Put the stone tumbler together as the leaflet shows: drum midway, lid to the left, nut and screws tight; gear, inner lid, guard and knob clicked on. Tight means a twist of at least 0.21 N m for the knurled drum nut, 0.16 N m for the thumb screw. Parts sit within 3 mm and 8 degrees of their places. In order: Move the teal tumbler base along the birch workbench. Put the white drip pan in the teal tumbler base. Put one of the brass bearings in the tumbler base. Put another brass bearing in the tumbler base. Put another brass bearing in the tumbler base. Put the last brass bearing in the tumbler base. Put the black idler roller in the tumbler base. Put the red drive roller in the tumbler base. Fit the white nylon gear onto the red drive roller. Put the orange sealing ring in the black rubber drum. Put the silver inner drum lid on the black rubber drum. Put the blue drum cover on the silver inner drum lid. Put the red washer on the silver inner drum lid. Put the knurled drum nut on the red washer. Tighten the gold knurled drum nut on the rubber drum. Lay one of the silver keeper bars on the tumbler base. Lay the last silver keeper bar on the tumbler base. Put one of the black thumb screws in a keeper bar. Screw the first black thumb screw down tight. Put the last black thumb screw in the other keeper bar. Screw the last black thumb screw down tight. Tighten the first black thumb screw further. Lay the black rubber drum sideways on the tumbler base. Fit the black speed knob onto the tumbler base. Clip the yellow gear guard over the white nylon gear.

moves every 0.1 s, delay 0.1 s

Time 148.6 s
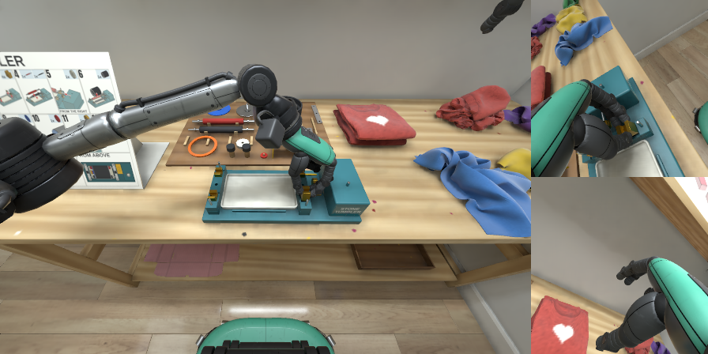C550 R580506342509587549514450586086t515496625i524597626m506597626r490540566l479539559e617538258 L522575305499599484400499499010t516467624i523443625m507442625r490457556l478458551e419541289 E500534

L501500499507500504500
L501499497512501507500e503484503
L502500495514501509500
L503500496511501510500
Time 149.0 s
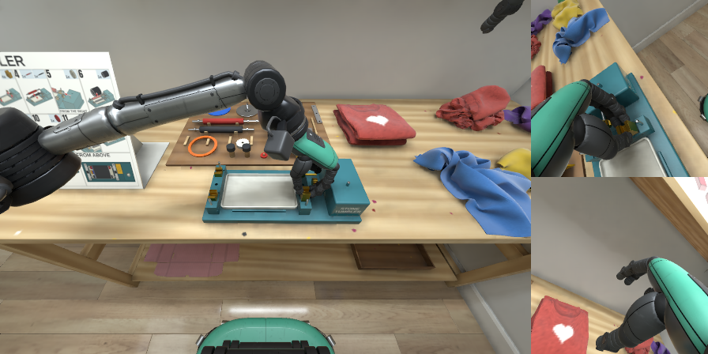C550 R580506342509587549514450586086t515496625i524597626m506597626r490540566l479539559e617538259 L522576304490600498400490500010t516467624i523443625m507442625r490457556l478458551e421536290 E500534

L504501497506500509500
L504501499502500504500
L501500499500500497500
L497500500500501489500
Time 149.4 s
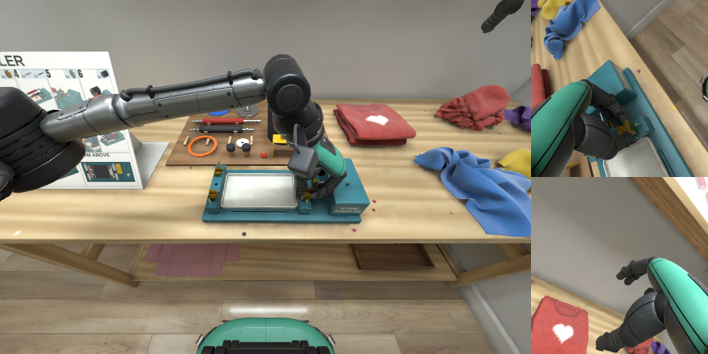C550 R580506342509587549514450586086t515496625i524597626m506597626r490540566l479539559e617538259 L523576304485599503401485499010t516468624i523443625m507442625r490457556l478458551e423533291 E500534

L494501499500500485500
L495502500500500488500
L497503500500500494500
L500503500
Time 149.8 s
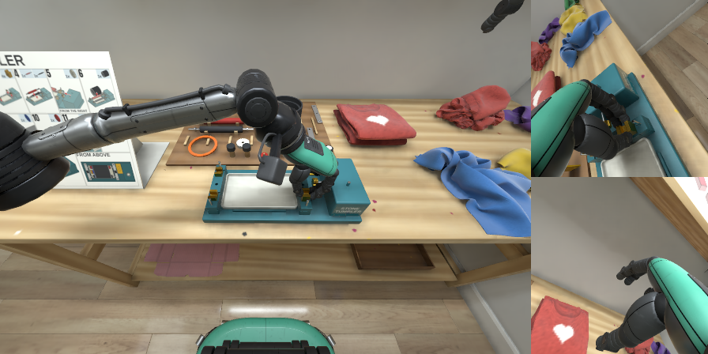C550 R580506342509587549514450586086t515496625i524597626m506597626r490540566l479539559e617538259 L522577304500600503400500499010t516468624i523443625m507442625r490457556l478458551e416538288 E500534

L500504500500500501500
hold
hold
hold
hold
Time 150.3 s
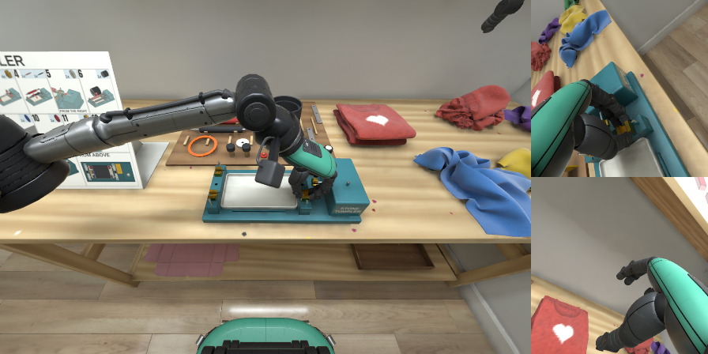C550 R580506342509587549514450586086t515496625i524597626m506597626r490540566l479539559e617538259 L522578304499600503400499499010t516468624i523443625m507442625r490457556l478458551e416539288 E500534

hold
L500500499
Lt499489496i500505498
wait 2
L499501500t500494498i499502499m500502499
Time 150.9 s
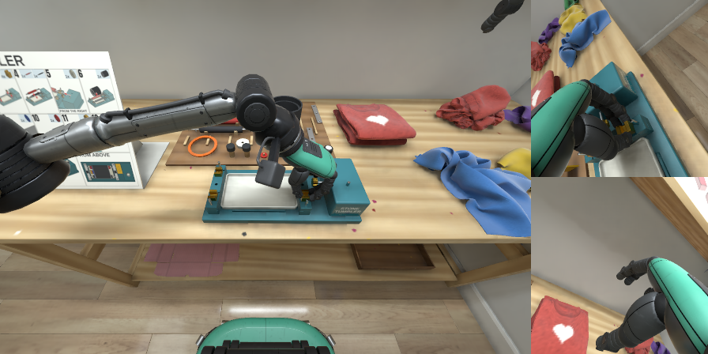C550 R580506342509587549514450586086t515496625i524597626m506597626r490540566l479539559e617538259 L522578304499600503400499499010t515468624i524443625m507442625r490457556l478458551e416539288 E500534

Lt500500501i499500500m500500501
Lt500501500i500499500m500499500
Lt500501500i500498500m500498500
Lt500502500i500498500m500497500
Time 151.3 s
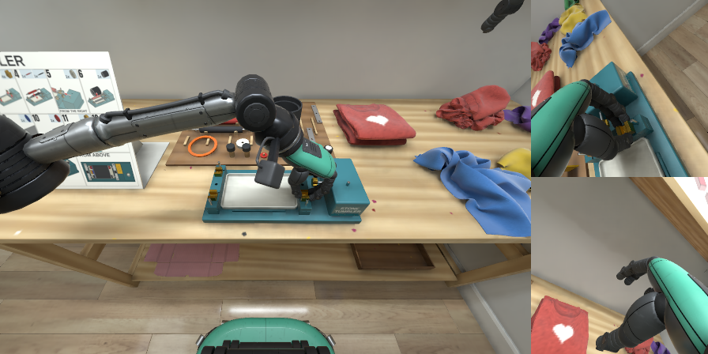C550 R580506342509587549514450586086t515496625i524597626m506597626r490540566l479539559e617538259 L522578304499600503400499499013t516469625i523442625m507442625r490457556l478458551e416539288 E500534

Lt500502500i500497500m500496501
L500496499t500505500i500494500m500492501r500501504l501502502
L500490500t500502499i500494500m500491501l500501502e500492501
L499479502500499500500t500501500r500502506l501502505
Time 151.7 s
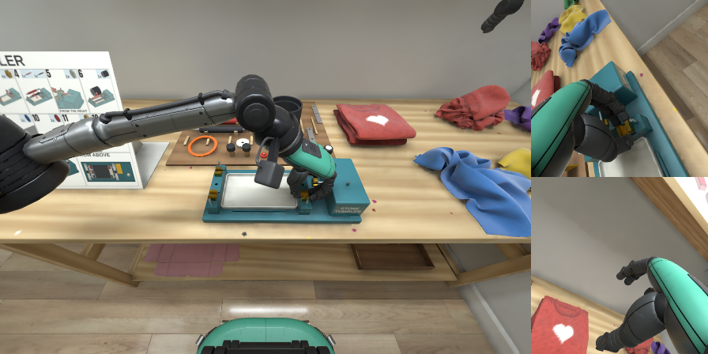C550 R580506342509587549514450586086t515496625i524597626m506597626r490540566l479539559e617538259 L521578304499600503400499499019t516472625i523438625m507438625r490457557l478459552e416539288 E500534

L496472505500497500500t499501500i500497500r500500504l500500504
L488477514501491501500t499504500i500496500m499497500r500499503l500501502
L480489524502485502500r500500502l500500502
L475497531502481502500t500502500r500500502
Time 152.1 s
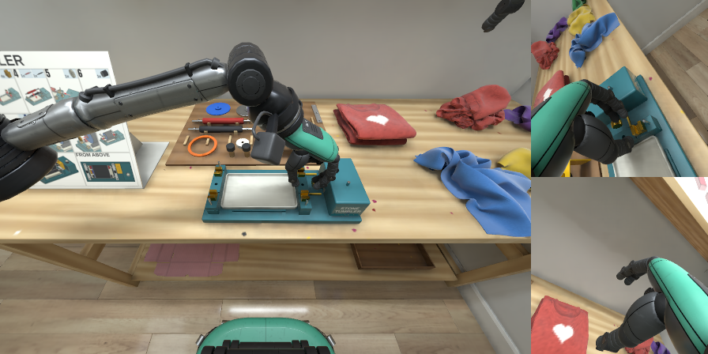C550 R580506342509587549514450586086t515496625i524597626m506597626r490540566l479539559e617538259 L519569306499600504400499494028t515475624i523432625m507431625r490458563l478460556e414534288 E500534

L474500533502480502500l501500502
L474501533502479502500r500501501e487493493
L474502532503479502500l501500501e488492493
L474501533503480502500r500501501l500500501
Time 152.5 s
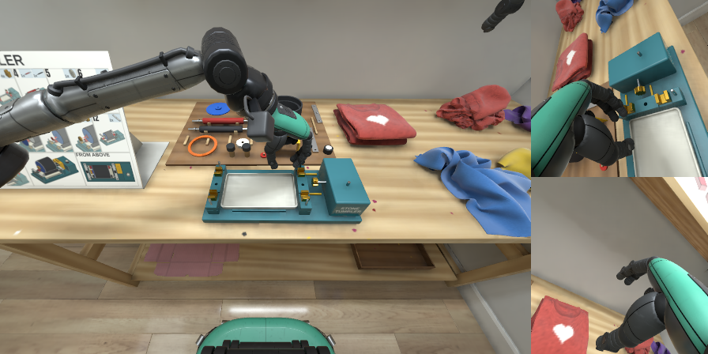C550 R580506342509587549514450586086t515496625i524597626m506597626r490540566l479539559e617538258 L508569321494600505407496463032t515477624i523430625m506429625r490459565l479461559e408531284 E500534

L473501533503480502500
L473502533502480502500
L474502533502480503500
L474501533503479503500
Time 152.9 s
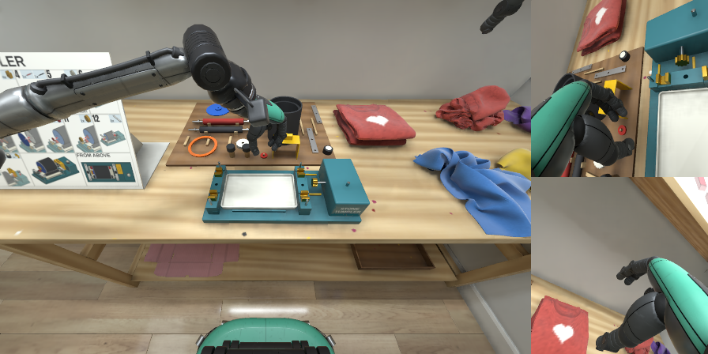C550 R580506342509587549514450586086t515496625i524597626m506597626r490540566l479539559e617538258 L497570335490599506421495439032t515477624i523430625m506429625r490460566l478461559e405530283 E500534

L474500533503479502500
L474501533503480502500e502495501
L474501533503480502500
L474501533503480503500
